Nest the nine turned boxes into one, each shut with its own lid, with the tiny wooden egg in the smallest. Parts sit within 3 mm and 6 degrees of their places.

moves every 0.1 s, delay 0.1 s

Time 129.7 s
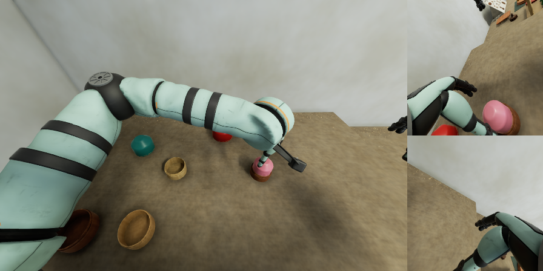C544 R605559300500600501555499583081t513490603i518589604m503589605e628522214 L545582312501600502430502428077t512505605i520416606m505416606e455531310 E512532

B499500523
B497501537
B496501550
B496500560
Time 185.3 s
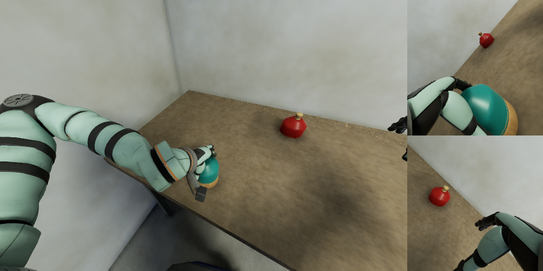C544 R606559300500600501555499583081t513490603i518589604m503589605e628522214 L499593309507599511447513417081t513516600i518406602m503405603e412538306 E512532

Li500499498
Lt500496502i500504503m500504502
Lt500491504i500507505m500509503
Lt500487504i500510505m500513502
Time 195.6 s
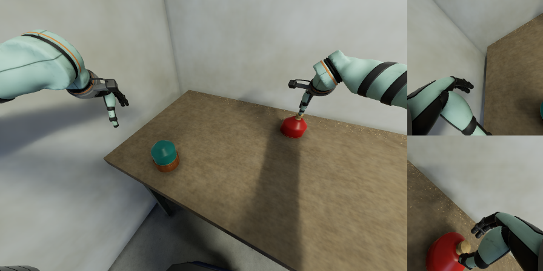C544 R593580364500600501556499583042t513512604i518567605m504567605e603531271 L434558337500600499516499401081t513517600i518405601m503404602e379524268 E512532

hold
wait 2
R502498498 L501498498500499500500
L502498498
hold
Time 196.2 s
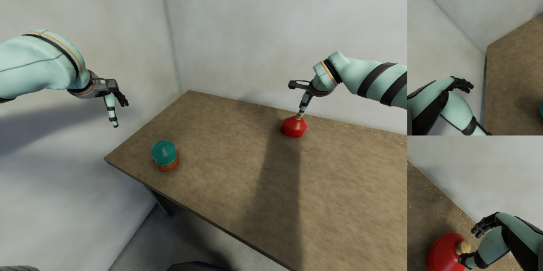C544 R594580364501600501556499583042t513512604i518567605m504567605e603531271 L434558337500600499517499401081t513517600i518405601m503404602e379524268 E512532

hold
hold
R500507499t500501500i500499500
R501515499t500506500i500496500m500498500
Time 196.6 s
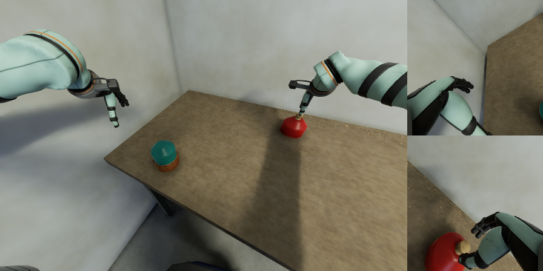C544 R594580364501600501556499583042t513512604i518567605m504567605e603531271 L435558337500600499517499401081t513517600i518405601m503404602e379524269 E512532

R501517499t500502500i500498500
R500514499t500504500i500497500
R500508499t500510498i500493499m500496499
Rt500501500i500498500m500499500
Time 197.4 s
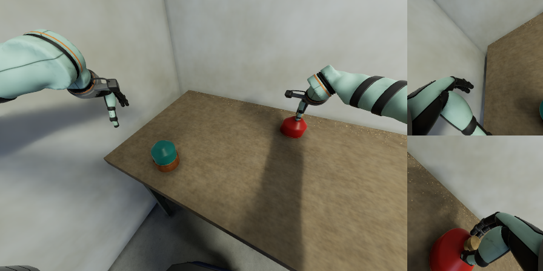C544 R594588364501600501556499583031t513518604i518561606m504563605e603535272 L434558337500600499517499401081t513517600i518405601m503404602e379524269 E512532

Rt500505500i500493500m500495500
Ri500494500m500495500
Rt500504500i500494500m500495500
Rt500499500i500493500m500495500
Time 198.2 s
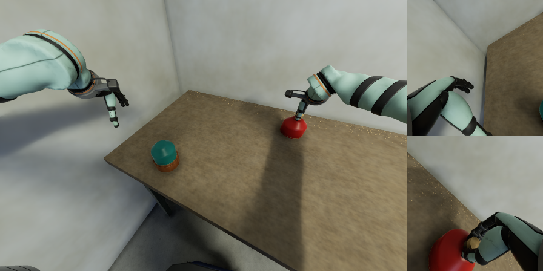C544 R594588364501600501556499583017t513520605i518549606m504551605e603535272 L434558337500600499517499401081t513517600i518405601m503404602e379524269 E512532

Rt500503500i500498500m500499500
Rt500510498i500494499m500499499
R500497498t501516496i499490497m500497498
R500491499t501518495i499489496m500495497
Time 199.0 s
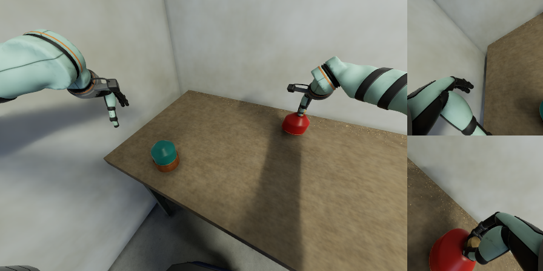C544 R594582364500600501556499583012t513523604i518547605m503550605e603533272 L434558337500600499517499401081t513517600i518405601m503404602e379524268 E512532

Rt501512497i499493498
hold
hold
B498501505
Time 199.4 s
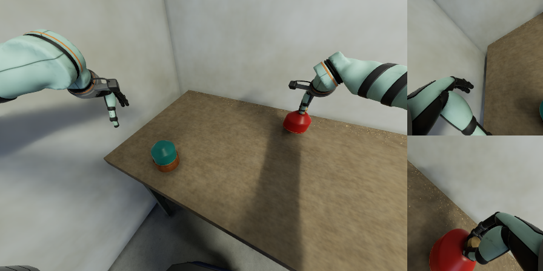C544 R594580364500600501556499583012t513523604i518547605m503550605e603531271 L434558337500600499517499401081t513517600i518405601m503404602e379524268 E512532

B494503518
B489506535
B484508549
B480509557
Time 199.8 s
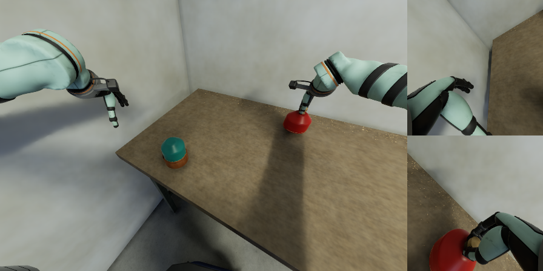C545 R594580363500600501556499583012t513523604i518547605m503550605e604531269 L434558337499600499517499401081t513517600i518405601m503404602e380524271 E512532

R497497497 B480510559
B482509554
B486507542
L504499501 B491504525
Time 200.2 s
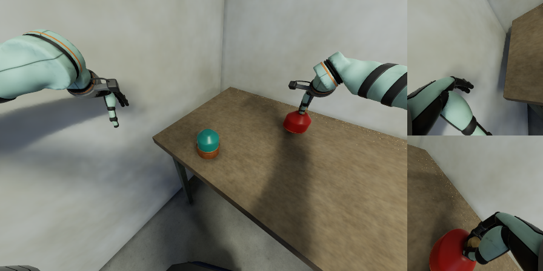C544 R594580364501600501556498583012t513523604i518547605m503550605e606531271 L435559338500600499517499401081t513517600i518405601m503404602e382524271 E512532

hold
hold
hold
hold
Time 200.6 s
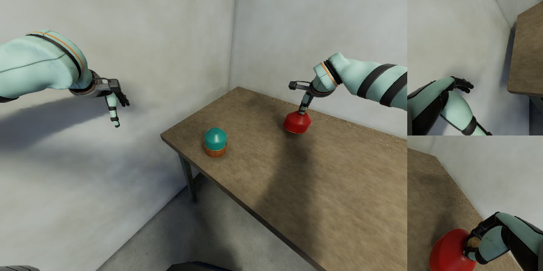C544 R594581364500600501556499583012t513523604i518547605m503550605e602532271 L435559338500600499517499401081t513517600i518405601m503404602e379524269 E512532

hold
hold
hold
hold
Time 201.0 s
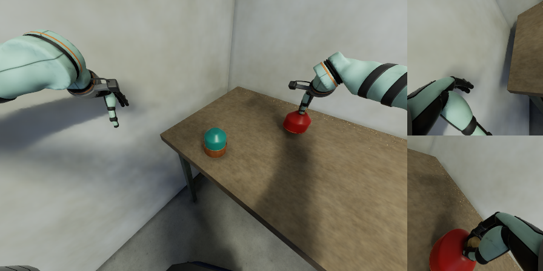C544 R594580364501600501556499583012t513523604i518547605m503550605e603531271 L434558337500600499517499401081t513517600i518405601m503404602e379524269 E512532

hold
hold
R492495496500499500500
R483492494500498500500
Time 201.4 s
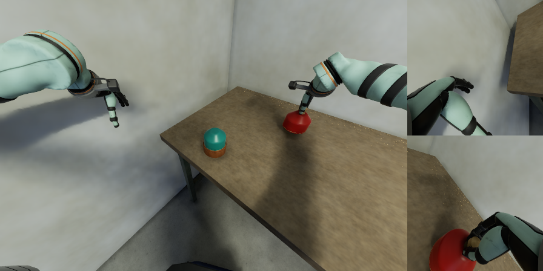C544 R593580363500600501556499583012t513523604i518547605m503550605e603531271 L434559337500600499517499401081t513517600i518405601m503404602e379524268 E512532

R473489492500497500500
R465486490500496500500
R457484488500495500500i499492497m501494498
R452482487500494500500t501514496i499491497
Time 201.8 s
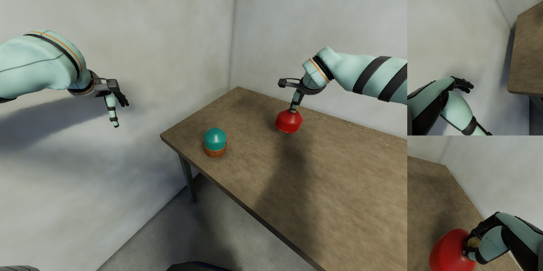C544 R580575360501600501551498586012t513523604i518547605m503550605e602528271 L434559337500600499517499401081t513517600i518405601m503404602e379524268 E512532

R452481486499494500500t501516495i499490496m501493497
R454481485499495500500t501517495
R453481486500495500500m500493497
R453481487500494500500
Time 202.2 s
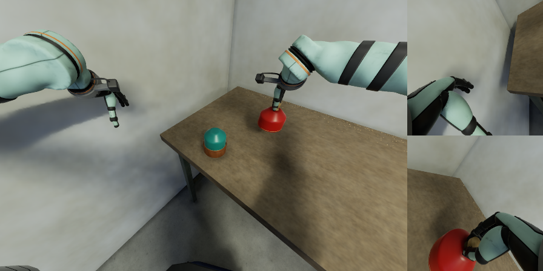C544 R558568354501600501544498590012t513523604i518546605m504549605e596521273 L434559337500600499517499401081t513517600i518405601m503404602e379524269 E512532

R451482487499494500500t501514496i499492497m500494498
R450482487499494501500t501512497i500493497m500495498
R452483486500494501500
R455485485500494500500
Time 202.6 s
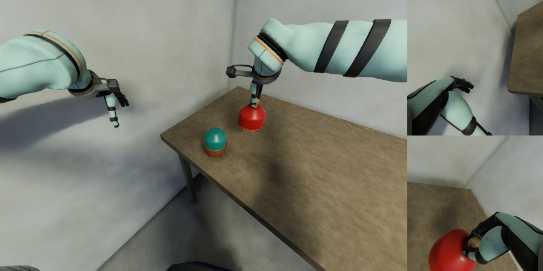C544 R536560349501600501535499594012t512523604i518546605m503549605e586515275 L434559337500600499517499401081t513517600i518405601m503404602e379524269 E512532

R455487485500494500500e474496507
R454490485500494500500i499494498
R457496487500495500500t501513496i499493497m501494497
R463502490500496500500t501515496i499492497m501493497
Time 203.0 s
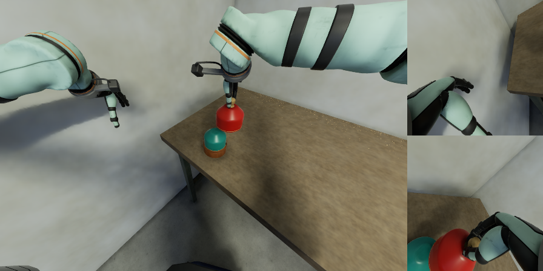C544 R515556343502600501527499596012t513523604i518546605m503549605e574512278 L435559338500600499517499401081t513517600i518405601m503404602e379524269 E512532

R476508493500497501500t501516495i499490496
R488511496i499491496
R496507498t501514496i499492497m500493497
Rt501511497i499494498m500494497
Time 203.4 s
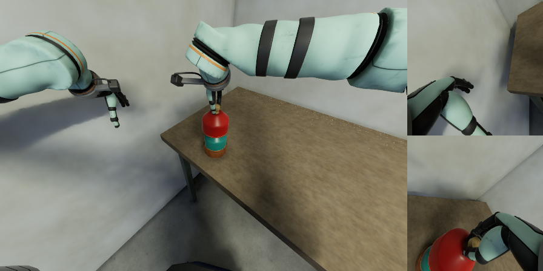C544 R506560341501600501524499597011t513524604i518545605m504550606e566513280 L435559338500600499517499401081t513517600i518405601m503404602e380524269 E512532

R501499498i499496499m500493497
hold
hold
R501503498502500500500
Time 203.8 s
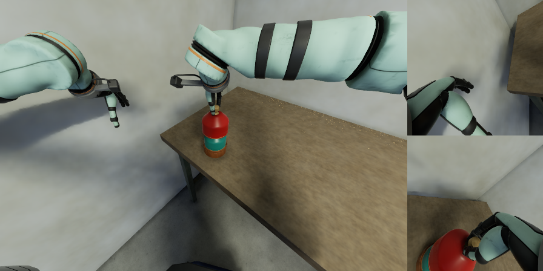C544 R506561341501600501524499597011t513524604i518545605m503550606e566513280 L435559338500600499517499401081t513517600i518405601m503404602e380524269 E512532

R500508497504500500500
R500513498
R500518499
R501524498
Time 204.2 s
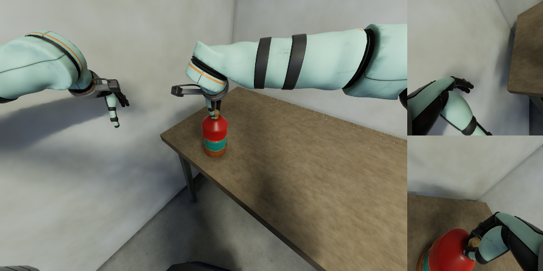C544 R505566341501600504524496597011t513524604i518545605m503550606e567515281 L435559338500600499517499401081t513517600i518405601m503404602e380524269 E512532

R501526498
R501522499
R501514499
R501506498
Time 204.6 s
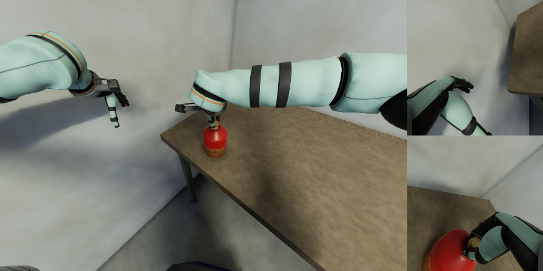C544 R505577341502600504524496597011t513524604i518546605m503549606e567520283 L435559338500600499517499401081t513517600i518405601m503404602e379524269 E512532

hold
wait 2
R500498499
hold
R501498500499500500500
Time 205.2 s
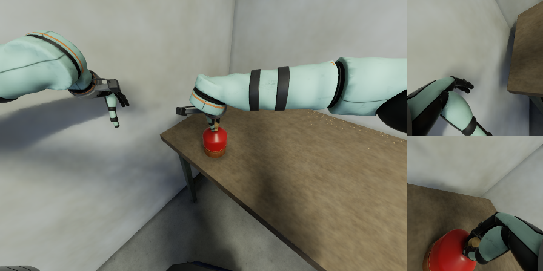C544 R505578341501600504524496597011t513524604i518546605m503549606e567521283 L435559338500600499517499401081t513517600i518405601m503404602e379524269 E512532

R501499500
R501500499499500500500
R501501499
R501502498
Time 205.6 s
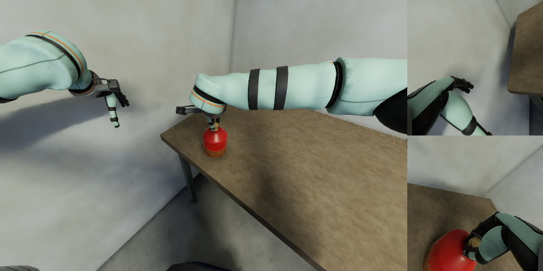C544 R505578341502600503524497597011t513524604i518546605m503549606e567521284 L435559338500600499517499401081t513517600i518405601m503404602e380524269 E512532

R501503498
R501505498t500511497i499493497m501493496
R502507498t500513497i499492497m501492496
R502508499t500515496i499491496
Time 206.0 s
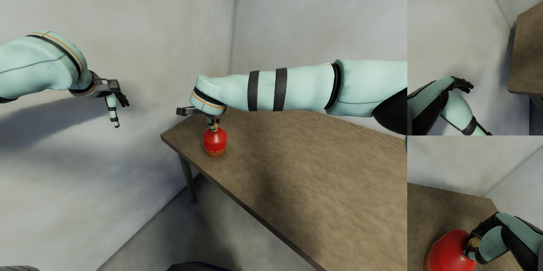C544 R505579341502600503524497597011t513524604i518546605m503549605e567522284 L435559338500600499517499401081t513517600i518405601m503404602e380524269 E512532

R501509499m501491496
Rt502516495m501494497
Ri500490496
hold
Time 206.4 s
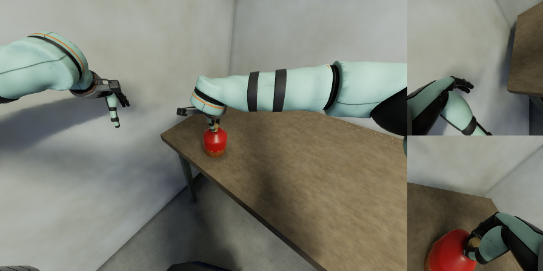C544 R505579342501600503524497597011t513525604i517546605m503550605e567523285 L435559338500600499517499401081t513517600i518405601m503404602e380524270 E512532

hold
R501504499
R501499499
R501496499e501501500
R501494498e501503501
R500491497t501513497i499492497m500494498e500498499
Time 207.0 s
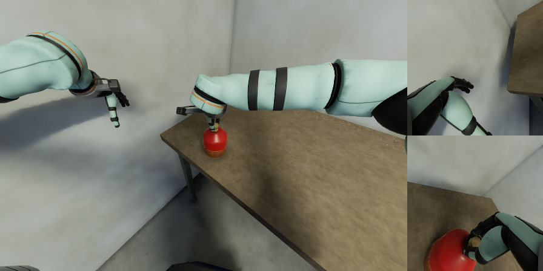C544 R506579341502600502524498597011t513525604i518546605m503550605e567522284 L435559338500600499517499401081t513517600i518405601m503404602e380524269 E512532

R500490497t501515496m500493498e498497499
R501492498i499491496m501493497
Rt501515495
hold
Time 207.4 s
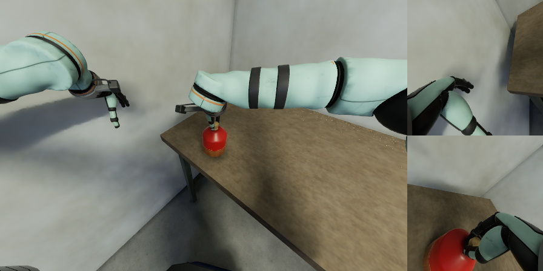C544 R505577341502600502524497597010t513525604i519546605m503550606e567522284 L435559338500600499517499401081t513517600i518405601m503404602e380524269 E512532

R501497499
hold
hold
hold
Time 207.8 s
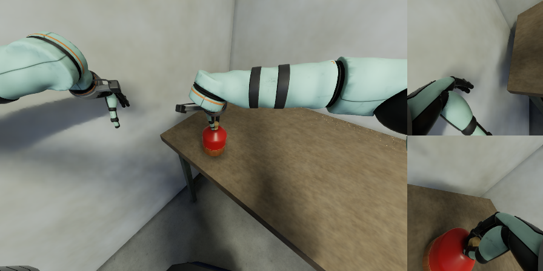C544 R505577341502600502524497597010t513525604i519545605m504551606e567522283 L435559338500600499517499401081t513517600i518405601m503404602e380524269 E512532

R501497498
hold
hold
R501501498
R501505498
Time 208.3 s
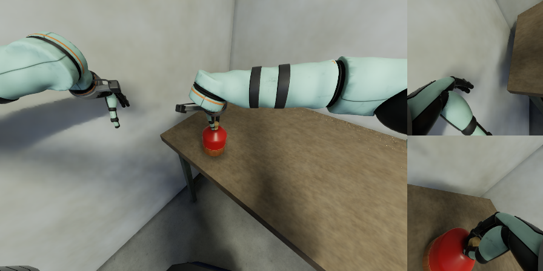C544 R506577341502600502524497597010t513525604i519545605m504551606e567521283 L435559338500600499517499401081t513517600i518405601m503404602e380524269 E512532

R501504498
R501503498t501512497i499494498m500494498
Rt500504499i499498499m500498499
Rt500499500i500501500m500501500
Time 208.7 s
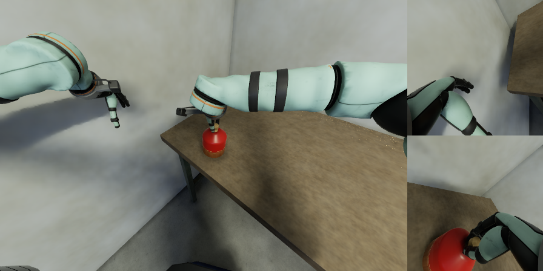C544 R505579341502600503524497597010t513525604i519545605m504551606e567523284 L435559338500600499517499401081t513517600i518405601m503404602e380524269 E512532

Rt500499500i500501500m500502500
Rt500498500i500502500m500502500
R501500499t499497500i500502500m500503500
Rt499493500i500508500m500508500
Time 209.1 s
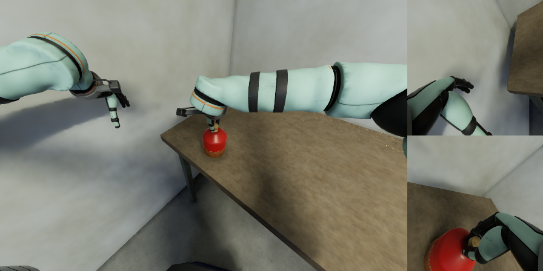C544 R506579341502600502524497597013t514524604i519547605m504552606e567523284 L435559338500600499517499401081t513517600i518405601m503404602e380524269 E512532

Rt499486500i501517500m500512500
Rt499486500i500522499m500519499
Rt500492500i499522498m500517499
Rt500498500i498509499m500509499
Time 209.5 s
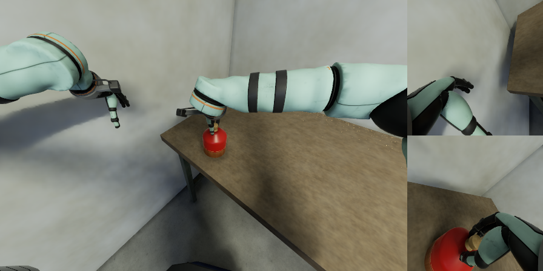C544 R505579341502600502524497597038t513513604i520563605m504564605e567523284 L435559338500600499517499401081t513517600i518405601m503404602e380524269 E512532

Ri498499501m500499500
Rm500495501
Ri500496501
hold
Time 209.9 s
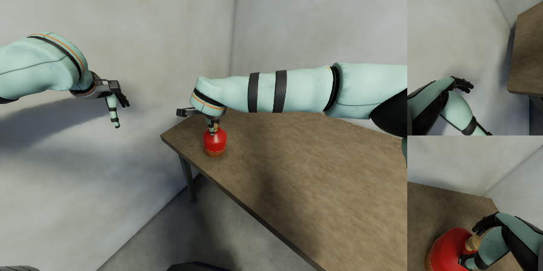C544 R505580341502600502524497597047t513510604i518570605m504571605e567523284 L435559338500600499517499401081t513517600i518405601m503404602e380524269 E512532

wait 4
R501499499
hold
hold
hold
R501490499
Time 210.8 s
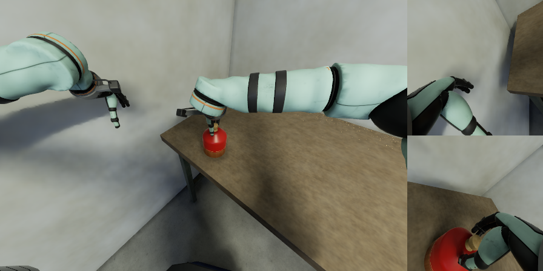C544 R505580341502600502524497597045t513511604i518568605m504568605e567523284 L435559338500600499517499401081t513517600i518405601m503404602e380524269 E512532

R502480498
R508471495
R516465492
R528468488
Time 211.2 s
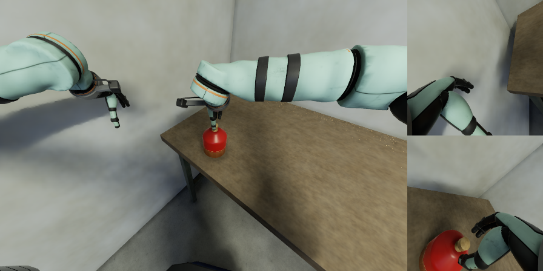C544 R508570340502600503524497597045t513511604i518568605m504568605e569519282 L435559338500600499517499401081t513517600i518405601m503404602e380524269 E512532

R540476484
R547484481
R549489479
R546491481e541499477
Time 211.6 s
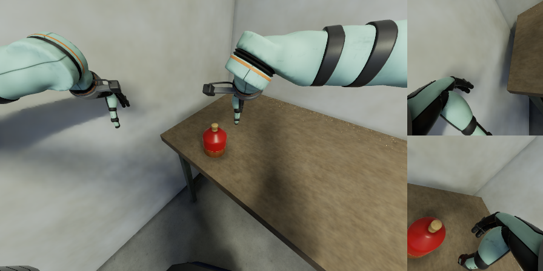C544 R525561333501600503523497597045t513511604i518568605m504568605e584512275 L435559338500600499517499401081t513517600i518405601m503404602e379524269 E512532

R541490483e536502478
R531490487
R521491491
R511494495
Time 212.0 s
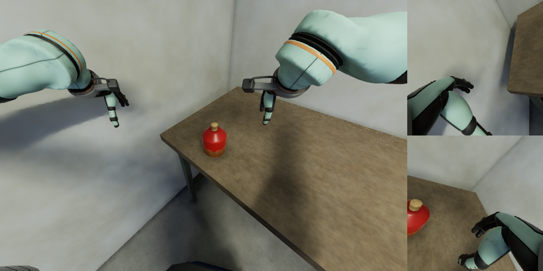C544 R541557327501600503523497597045t513511604i518568605m504568605e599511264 L434559338500600499517499401081t513517600i518405601m503404602e379524269 E512532

hold
hold
hold
hold
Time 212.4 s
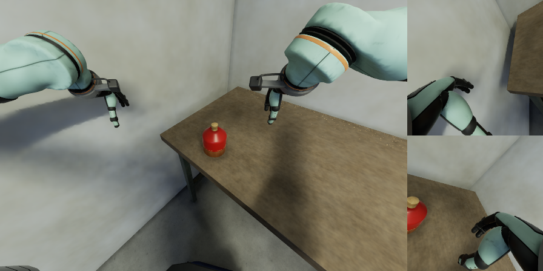C544 R542556326502600502524497597045t513511604i518568605m504568605e601510263 L435559338500600499517499401081t513517600i518405601m503404602e379524269 E512532

hold
hold
hold
hold
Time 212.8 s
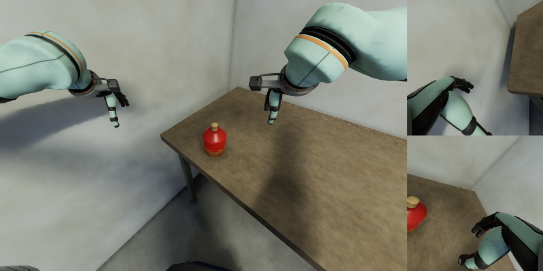C544 R542556326502600502524497597045t513511604i518568605m504568605e601510263 L434559338500600499517499401081t513517600i518405601m503404602e379524269 E512532

hold
hold
hold
hold
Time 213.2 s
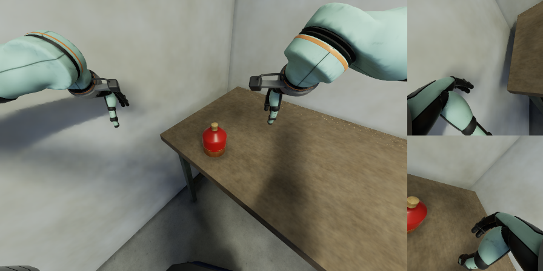C544 R542556326502600502524497597045t513511604i518568605m504568605e601510263 L434559338500600499517499401081t513517600i518405601m503404602e379524269 E512532

done
